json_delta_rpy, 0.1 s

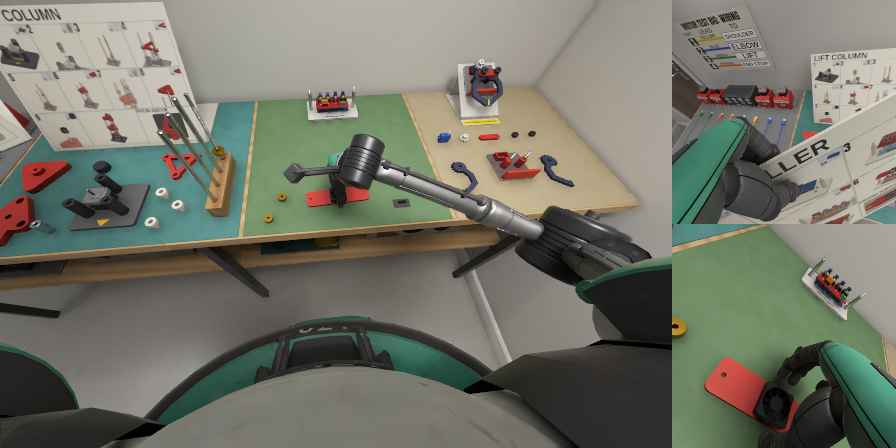R 444 -50 878, 0 0 -100, 100 6 0, 61, tips 15 9 125, 24 85 125, 6 85 125, -10 40 66, -22 39 60. L 344 626 1323, 7 -27 -96, -79 -60 11, 0, tips 15 -35 124, 20 -48 125, 3 -48 123, -13 -47 123, -28 -49 109. Base. Head -6 56. Camera 108 -7 1315, 49 -6 -87, -10 -99 1

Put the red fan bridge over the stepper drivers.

{"right": {"position": {"x": 0.0, "y": 0.9, "z": -2.1}}}
